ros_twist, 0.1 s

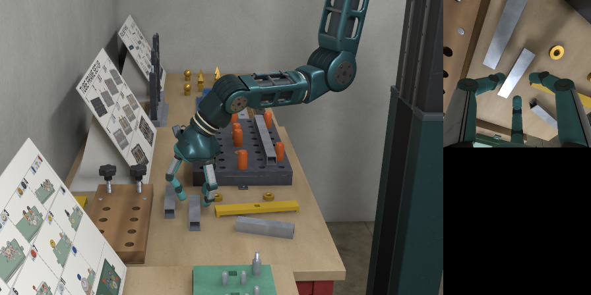R 426 143 18, 0 -1 -100, -100 0 0, 50, tips 0 -33 152, 29 16 153, -29 17 152. Base. Camera 425 1305 599, -4 -93 -37, -100 4 1

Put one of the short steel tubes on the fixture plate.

twist: {linear: {x: -0.003, y: 0.003, z: -0.092}, angular: {x: 0.02, y: -0.06, z: 0.02}}
gripper: {position: 0.049}
thumb: {thumb_x: 0.000, thumb_y: 0.000, thumb_z: 0.000}
index: {index_x: -0.014, index_y: -0.013, index_z: -0.001}
middle: {middle_x: 0.000, middle_y: 0.000, middle_z: 0.000}
cmd_vel: {linear: {x: 0.000, y: 0.000}, angular: {z: 0.00}}
